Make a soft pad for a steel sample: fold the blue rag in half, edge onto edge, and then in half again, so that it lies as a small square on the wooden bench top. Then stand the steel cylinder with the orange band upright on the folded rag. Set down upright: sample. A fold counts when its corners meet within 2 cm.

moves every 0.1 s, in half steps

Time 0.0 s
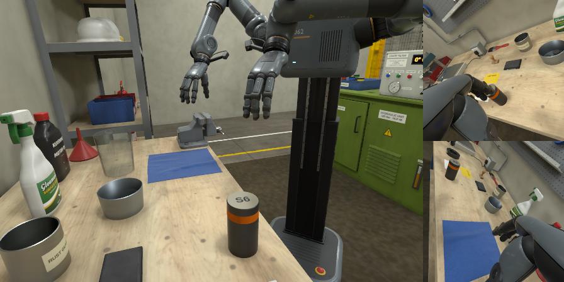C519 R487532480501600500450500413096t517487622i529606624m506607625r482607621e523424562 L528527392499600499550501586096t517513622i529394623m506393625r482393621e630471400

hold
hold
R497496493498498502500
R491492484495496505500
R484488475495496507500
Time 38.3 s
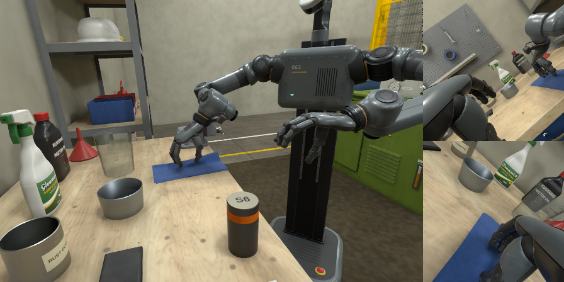C519 R477579436499600500405500469042t517517623i526576624m506576625r485576621e492534535 L551553388443582496582557506084t517504624i528403625m506403625r483403621e685516404

R500524500
R500520500
R500512500
hold
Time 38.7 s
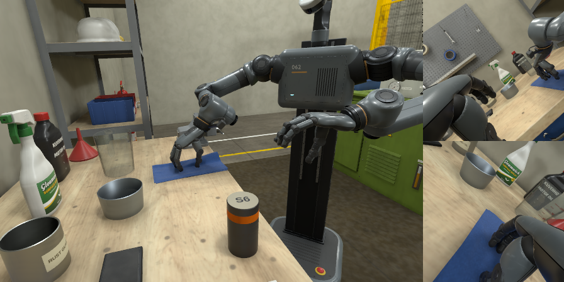C519 R477583436499600500405499469042t516517623i526576624m506576624r485576621e492536535 L551553388443582496582558506084t517504624i528403625m506403625r483403621e685516404

R500508500
hold
Ri500499501
R500510502
hold
R500512502t501500500
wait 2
R494512499t501505500i499494499m500495500r500495500
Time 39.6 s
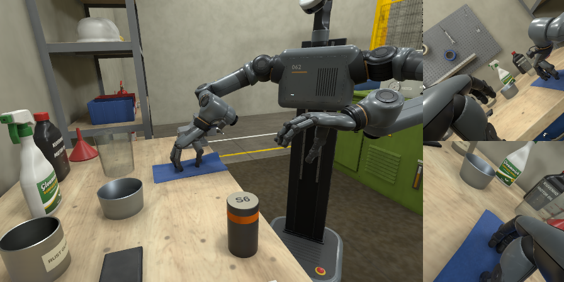C519 R477583436499600499405499469042t516517623i526576625m506576624r485576621e492536535 L551553388443582496582558506084t517504624i528403625m506403625r483403621e685516404

R488512498
R488512498i499494500m500495500r500495500
R490512498t500505500m500495500r500495500
R492512499i500496500m500496500r500495500
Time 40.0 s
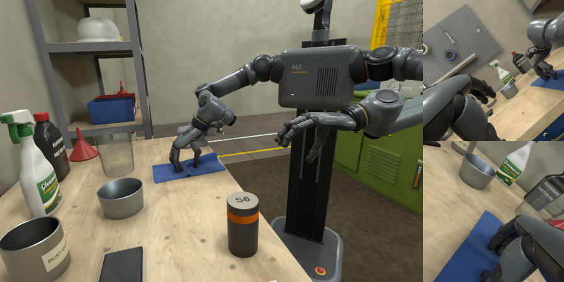C519 R475583435499600499405499469034t516519623i525569625m506569624r485570621e492536534 L551553388443582496581558506084t517504624i528403625m506403625r483403621e685516404

R492512501t500505500i500495500m500496500r500495500
R492512501t501505500m500496500r500495500
R490512500t501506500i500496500m500496500r500495500
R490512498t501506500i500495500m500496500r500495500
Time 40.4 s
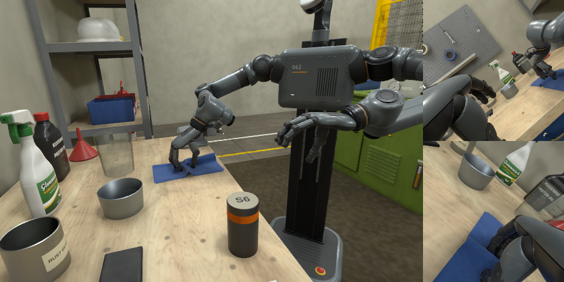C519 R474583435500600499405499469027t516521624i525564624m506564624r486564621e492536534 L551553388443582496582558506084t517504624i528403625m506403625r483403621e685516404

R492512499t501507500m500496500r500495500
R494512501t501507499i500496500m500496500r500495500
Rt501508499i500495500m500496500r500495500
R496512501m500496500r500495500
